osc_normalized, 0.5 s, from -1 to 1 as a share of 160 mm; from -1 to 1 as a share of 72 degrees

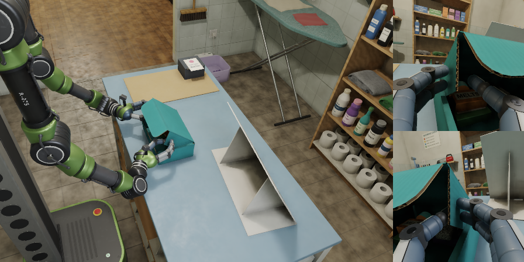R 490 -112 110, 94 33 10, 34 -94 -4, 0, tips 0 -10 145, 12 5 145, -12 8 147. L 485 102 111, 93 -35 9, -35 -93 4, 27, tips 0 22 145, 12 -22 147, -12 -22 147. Base. Camera 190 -946 1025, 32 65 -69, 92 -40 6

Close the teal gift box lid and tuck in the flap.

[-0.003, 0.000, 0.001, 0.000, 0.000, 0.000, 1.00, 0.000, 0.000, 0.000, 0.000, 0.000, 0.000, 0.000, 0.000, 0.000, -0.153, 0.164, 0.089, 0.171, 0.206, 0.134, 0.59, 0.000, 0.000, 0.000, 0.000, 0.000, 0.000, 0.000, 0.000, 0.000, 0.000, 0.000, 0.000]
